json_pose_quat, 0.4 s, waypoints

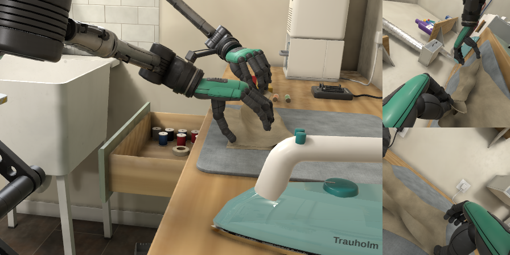R 610 94 213, 46 3 -89, 89 5 46, 58, tips 15 10 124, 21 83 126, 4 83 125, -12 84 122, -27 86 109. L 620 318 243, 50 -37 -79, -25 80 -54, 0, tips 12 -44 124, 22 -49 125, 2 -48 126, -13 -47 121, -28 -49 110. Camera 607 -720 471, -13 94 -31, 99 15 3
{"right": {"position": [0.610, 0.094, 0.213], "rotation": [0.163, 0.665, 0.708, 0.174], "gripper": 0.058, "thumb": [0.015, 0.010, 0.124], "index": [0.021, 0.083, 0.126], "middle": [0.004, 0.083, 0.125], "ring": [-0.012, 0.084, 0.122], "little": [-0.027, 0.086, 0.109]}, "left": {"position": [0.620, 0.318, 0.243], "rotation": [0.216, -0.194, 0.925, -0.245], "gripper": 0.000, "thumb": [0.012, -0.044, 0.124], "index": [0.022, -0.049, 0.125], "middle": [0.002, -0.048, 0.126], "ring": [-0.013, -0.047, 0.121], "little": [-0.028, -0.049, 0.110]}}

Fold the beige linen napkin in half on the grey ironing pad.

{"right": {"position": [0.610, 0.094, 0.210], "rotation": [0.163, 0.665, 0.708, 0.173], "gripper": 0.063, "thumb": [0.015, 0.006, 0.124], "index": [0.021, 0.083, 0.125], "ring": [-0.012, 0.083, 0.122], "little": [-0.028, 0.085, 0.109]}, "left": {"position": [0.634, 0.336, 0.271], "rotation": [0.206, -0.261, 0.918, -0.215], "thumb": [0.021, -0.082, 0.100], "index": [0.018, -0.025, 0.114], "middle": [0.006, -0.036, 0.119], "ring": [-0.013, -0.048, 0.121]}}
